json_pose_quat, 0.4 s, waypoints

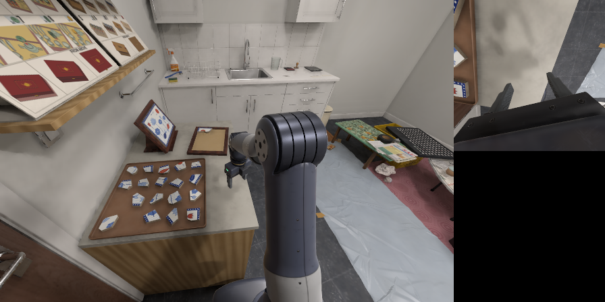R 521 48 906, 0 0 -100, 51 -86 0, 73. Base. Camera 27 142 1492, 77 -7 -63, -10 -100 0
{"arm": {"position": [0.521, 0.048, 0.906], "rotation": [0.001, -0.964, -0.265, -0.003], "gripper": 0.073}, "base": [0.000, 0.000, 0.000]}

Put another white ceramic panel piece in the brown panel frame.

{"arm": {"position": [0.520, 0.049, 0.906]}, "base": [0.002, 0.076, -0.001]}
